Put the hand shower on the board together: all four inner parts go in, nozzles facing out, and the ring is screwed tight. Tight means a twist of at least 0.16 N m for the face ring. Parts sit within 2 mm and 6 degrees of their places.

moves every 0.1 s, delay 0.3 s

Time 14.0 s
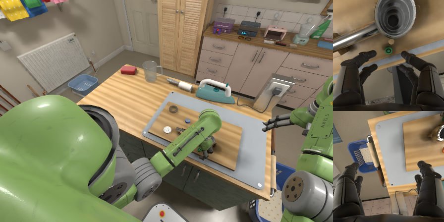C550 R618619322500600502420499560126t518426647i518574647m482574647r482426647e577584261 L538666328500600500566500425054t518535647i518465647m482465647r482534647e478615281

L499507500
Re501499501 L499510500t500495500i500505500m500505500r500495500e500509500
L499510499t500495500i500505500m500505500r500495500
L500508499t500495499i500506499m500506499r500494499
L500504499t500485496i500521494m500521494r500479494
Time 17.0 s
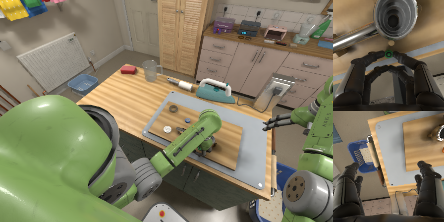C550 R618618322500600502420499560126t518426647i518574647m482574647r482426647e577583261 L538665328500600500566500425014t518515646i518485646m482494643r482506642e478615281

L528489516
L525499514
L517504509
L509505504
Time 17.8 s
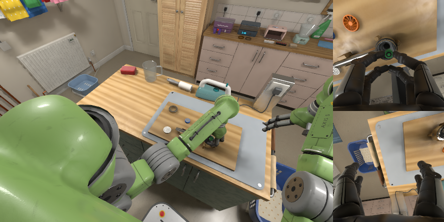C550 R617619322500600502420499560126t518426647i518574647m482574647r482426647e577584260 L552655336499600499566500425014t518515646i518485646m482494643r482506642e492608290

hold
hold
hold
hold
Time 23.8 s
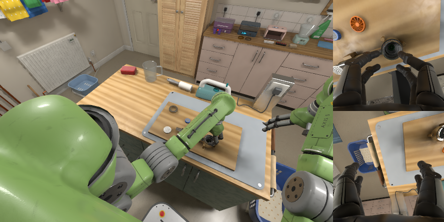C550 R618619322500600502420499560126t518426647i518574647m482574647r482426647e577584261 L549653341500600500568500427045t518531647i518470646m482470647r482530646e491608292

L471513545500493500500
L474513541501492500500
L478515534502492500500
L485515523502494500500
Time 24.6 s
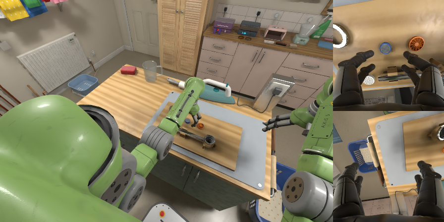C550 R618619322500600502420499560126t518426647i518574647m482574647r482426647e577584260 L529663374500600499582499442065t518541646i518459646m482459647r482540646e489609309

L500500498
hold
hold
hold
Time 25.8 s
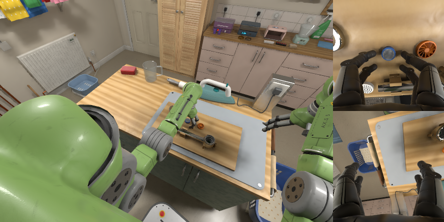C550 R618619322500600502420499560126t518426647i518574647m482574647r482426647e577584260 L528671375500600500583500444053t518534647i518465646m482465647r482534646e488612309

L500500499t500501501i500498501m500498501r500502501
hold
Li500496501m500496501
Lt500501500i500496501m500496501
Lr500503500
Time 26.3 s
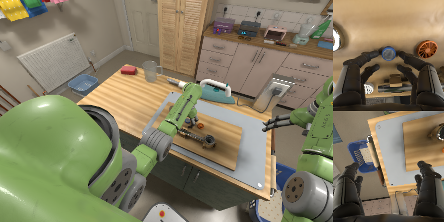C550 R618619322500600502420499560126t518426647i518574647m482574647r482426647e577584260 L528671375500600500583500444042t518529646i518471646m482471646r482528646e488612309

Li500497500m500497500
Lm500497500
Lm500497500r500499500
Lt500497500i500502500m500502500r500497500
Lt500491500i500509500m500509500r500492500
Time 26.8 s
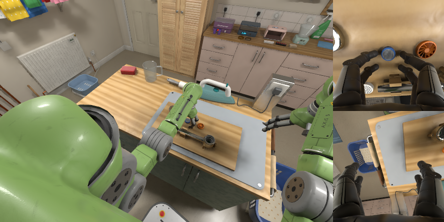C550 R618619322500600502420499560126t518426647i518574647m482574647r482426647e577584260 L528671375500600500583500444048t518532647i518468647m482468647r482533647e488612309

L499501499500499500500t500488500i500512500m500512500r500488500
Lt500495500i500511500m500511500r500489500
L499501498500500500500t500495500i500505500m500505500r500495500
Li500501500m500501500r500499500
L500499499t500492498i500508498m500506498r500495499
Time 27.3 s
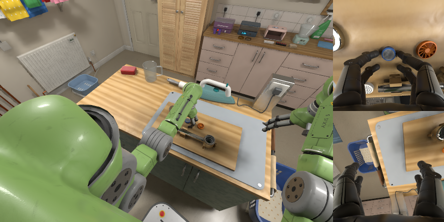C550 R618619322500600502420499560126t518426647i518574647m482574647r482426647e577584260 L528671375500600500583500445035t518524647i518473647m482473647r482527647e488612309

L500493499t500488496i500515495m500513495r500487495
L501483497t500487495i500519493m500517494r500483494
L505473488m500511495r500489495
L512469478t500488496i500518495m500505499r500495499
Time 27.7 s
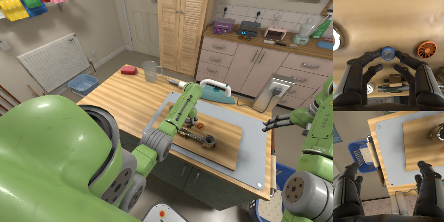C550 R618619322500600502420499560126t518426647i518574647m482574647r482426647e577584260 L528671375500600500583500445029t518521647i518476647m482479646r482521647e488612309

L519475468t500490497i500514496m500498501r500502501
L524483460t500492498i500512497m500495503r500504502e505496482
L526489457t500494499i500509498m500494503r500506503e505498481
L527491457t500495499i500507499m500493503r500507503e506497482
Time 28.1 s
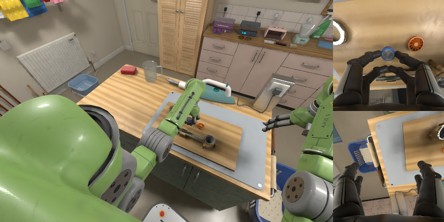C550 R618619322500600501420499560126t518426647i518574647m482574647r482426647e577583260 L530663372500600500583500445026t518520646i518478646m482493641r482507641e488608305

L526492458t500496499i500506499m500494502r500506502
L524493459i500506498m500495501r500505501
L521496464t500497499i500505499m500496501r500504501
L517500472r500503501
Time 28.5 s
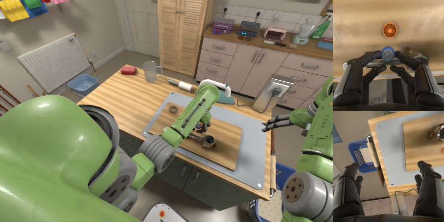C550 R618620322500600501420499560126t518426647i518574647m482574647r482426647e577584260 L541657354500600501583501445027t518520647i518477647m482487644r482513644e490608297

L510503482i500504499m500498501
L504506491t500497499r500502500
L501505496
L500502498m500499500
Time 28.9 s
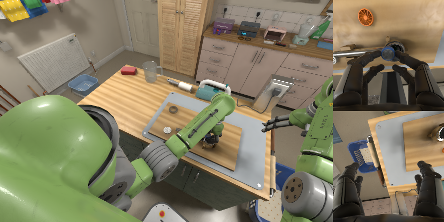C550 R618621322500600501420499560126t518426647i518574647m482574647r482426647e577584261 L551655339500600501583501445028t518521647i518476647m482482646r482518646e491606291

Li500505499m500500499r500499500
Lt500495499i500508498m500502499r500497500
Lt500494498i500509497m500504499r500495499
Li500510497m500504499
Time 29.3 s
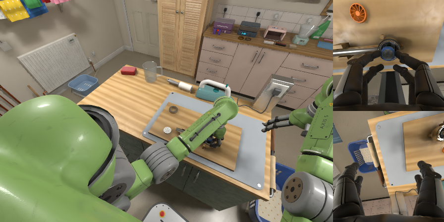C550 R618621322500600502420499560126t518426647i518574647m482574647r482426647e577584260 L552657337500600500583500445028t518521647i518476647m482481646r482519646e491607290

Lt500495498i500508497m500502499r500498499
Li500506498m500499500r500501500
Lt500496499i500505499m500497501r500503501
Li500506499m500498501r500502501
Lt500494498i500509497m500502499r500498499
Li500510497
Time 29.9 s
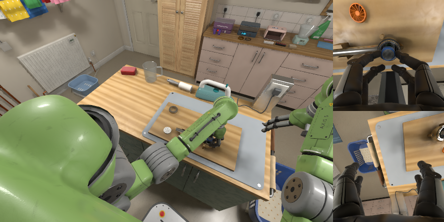C550 R618621322500600502420499560126t518426647i518574647m482574647r482426647e577584260 L552657337500600500583500445028t518520647i518477647m482484645r482516645e491607290

Li500508498m500502499r500498499
L500500499i500508498
Lt500493498i500510498m500502500r500499500
L500500499i500511497r500498500
L500500498i500510497
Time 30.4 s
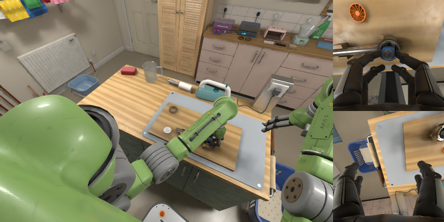C550 R618621322500600502420499560126t518426647i518574647m482574647r482426647e577584260 L552657337500600500583500445027t518520647i518477647m482485644r482515645e491607290

Lt500494498i500509497m500499500r500501500
Lt500495499i500507498m500498501r500502501
Lt500496499i500506499m500496501r500504501
Li500505499
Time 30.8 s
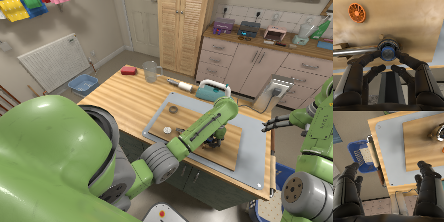C550 R618621322500600502420499560126t518426647i518574647m482574647r482426647e577584260 L552657337500600500583500445027t518520647i518477647m482487644r482513645e492607290

Lt500496499m500497501r500503501
Lt500497499i500505499r500503501
Lt500496498i500506498r500501500
Lt500496499
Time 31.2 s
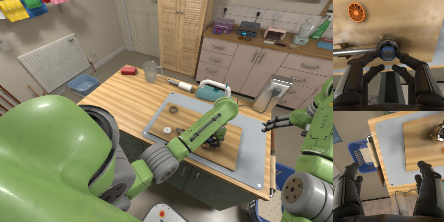C550 R618621322500600502420499560126t518426647i518574647m482574647r482426647e577584260 L552657336500600500583500445028t518521647i518477647m482483645r482517646e492607290

Li500507498m500501499r500499499
Lt500492498i500511497m500505498r500495498
Lt500491497i500512497m500507498r500493498
L499498500r500495499
Lt500493498i500510497m500501500r500498500
Lt500495498i500508498m500497501r500503501
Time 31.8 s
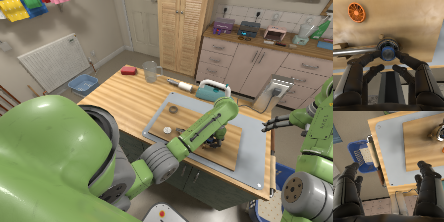C550 R618621322500600502420499560126t518426647i518574647m482574647r482426647e577584260 L552657336500600500583500445027t518521647i518477647m482484645r482517645e492607290

L499500499i500507498m500495501r500504501
Lt500496499i500506499r500505502
L499500499t500496499i500505499m500496501r500504501
L499500499t500495499i500508498m500500501r500501500
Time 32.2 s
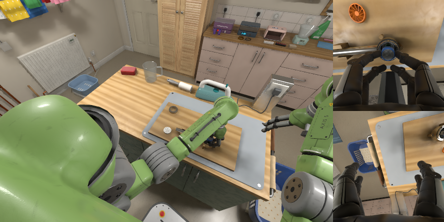C550 R618621322500600502420499560126t518426647i518574647m482574647r482426647e577584260 L552657337500600500583500445027t518520647i518477647m482488644r482512644e492607290

Lt500494498i500509497m500501499r500498499
Lm500502499
Li500508498
hold
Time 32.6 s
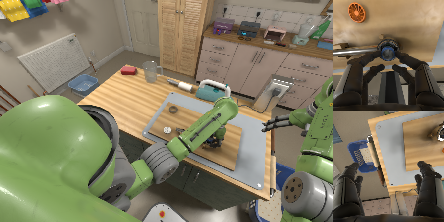C550 R618621322500600502420499560126t518426647i518574647m482574647r482426647e577584260 L552657337500600500583500445028t518520647i518477647m482483646r482517645e492607290

Li500509498m500501500r500499500
Lt500494498
hold
Lt500495499i500507498
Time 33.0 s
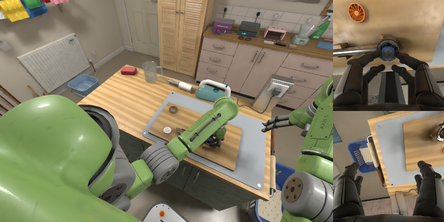C550 R618621322500600502420499560126t518426647i518574647m482574647r482426647e577584260 L552657337500600500583500445027t518520647i518477647m482485645r482515645e492607290

Lt500498500i500502500
Lt500501500i500499500m500499500r500501500
Lt500501500m500498500r500502500
Lt500502499i500498499m500497500r500503500
Lt500503499i500498499m500496500r500504500
Lt500506500i500495500m500493501r500508501
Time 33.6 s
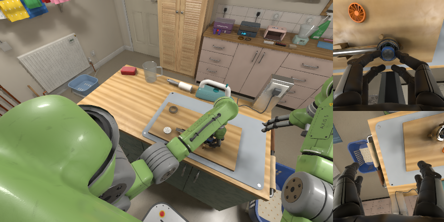C550 R618621322500600502420499560126t518426647i518574647m482574647r482426647e577584260 L552657337500600500583500445028t518521647i518476647m482486645r482514645e492607290

Lm500491501r500509501
Li500498500m500492501r500508501
Lt500501500m500494501
Lr500503501
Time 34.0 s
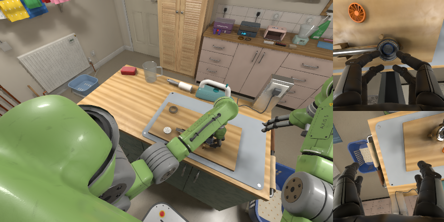C550 R618621322500600502420499560126t518426647i518574647m482574647r482426647e577584260 L552657337500600500583500445035t518525647i518474646m482481645r482519645e492607290

Lm500498501
hold
Lr500501500
hold
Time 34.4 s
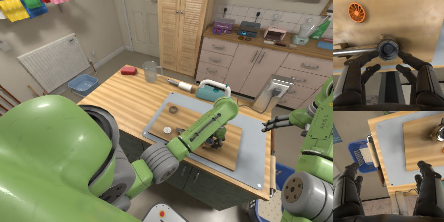C550 R618621322500600502420499560126t518426647i518574647m482574647r482426647e577584260 L552657337500600500583500445040t518528647i518472647m482472647r482527647e492607290

L499499501t500502500i500498500m500497500r500503500
L498498509500499500500t500508500i500492500m500492500r500508500
L496496519500497500500t500513500i500487500m500487500r500513500
L494493533500494500500t500515500i500485500m500485500r500515500
L491492544500492500500e510494526
L491498549501491499500
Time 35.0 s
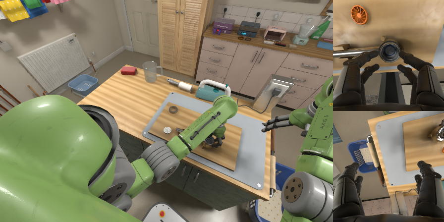C550 R618621322500600502420499560126t518426647i518574647m482574647r482426647e577584261 L552657339500600500584500446049t518532647i518468647m482468647r482532647e492607291

L491508547501491499500m500497500
L493519533501491500500
L496526517501491500500
L498524505501493500500
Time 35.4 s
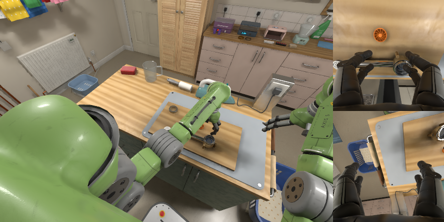C550 R618620322500600502420499560126t518426647i518574647m482574647r482426647e577584260 L549655355500600499589500454073t518545647i518456647m482456647r482544647e496604301

L499516500502495500500
L499508498
L499503498501499499500
hold
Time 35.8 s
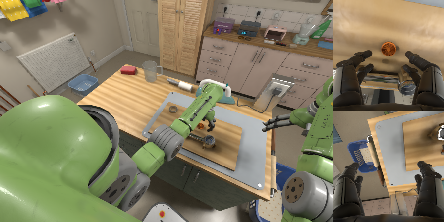C550 R617620322500600502420499560126t518426647i518574647m482574647r482426647e577584260 L548665365500600499594500466074t518545647i518455647m482455647r482545647e497606307

L499500499500500500500
hold
hold
L500505499t500498500i500503500m500503500r500497500
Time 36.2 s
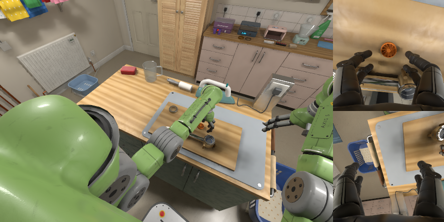C550 R618620322500600502420499560126t518426647i518574647m482574647r482426647e577584260 L548666365500600500595500468074t518545647i518455647m482455647r482545647e497607306

L500510500t500492500i500508500m500508500r500492500
L499511500t500488500i500512500m500512500r500488500
L499508500t500488500i500512500m500512500r500488500
L499505500t500488500i500512500m500512500r500488500
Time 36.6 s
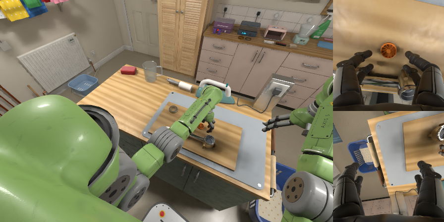C550 R618620322500600502420499560126t518426647i518574647m482574647r482426647e577584260 L548668365500600500595500468072t518544647i518456647m482456647r482544647e497607306

L500502499t500489500i500512500m500512500r500488500
Lt500495499i500507499m500508499r500493499
Lt500490497i500514496m500515496r500486496
Lt500486495i500519493m500517494r500483494
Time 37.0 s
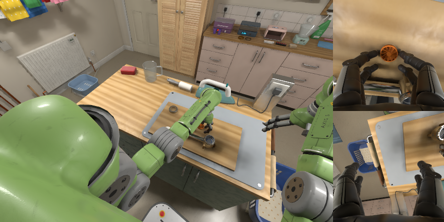C550 R618620322500600502420499560126t518426647i518574647m482574647r482426647e577584260 L548671365500600500595500468047t518531647i518468647m482467647r482532647e497609307

L499500499i500518495
L498492499t500485496i500519495m500510497r500490497
L499482498r500496500
L501470492t500486496m500502500e501490498
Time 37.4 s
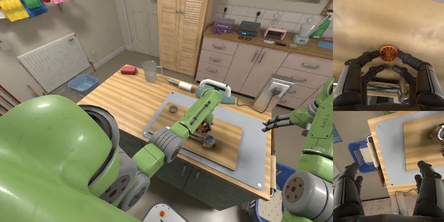C550 R618620322500600502420499560126t518426647i518574647m482574647r482426647e577584260 L548671365500600500595500468035t518526646i518474646m482485643r482514642e497609307

L502464484t500488497m500499501r500501501e500490494
L505467471t500490497i500516496m500496502r500504501
L507475460t500492498i500513497m500493503r500507502
L508484454t500493498i500510498m500492503r500508503
